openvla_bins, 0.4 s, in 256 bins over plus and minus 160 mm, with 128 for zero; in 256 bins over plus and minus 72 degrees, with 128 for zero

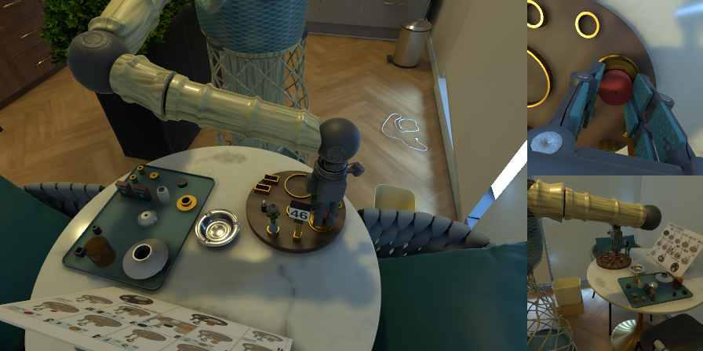R 145 91 757, 1 69 73, 7 72 -69, 36. Camera 1431, -3 -69 -72

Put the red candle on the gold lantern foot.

129 131 131 128 128 128 59
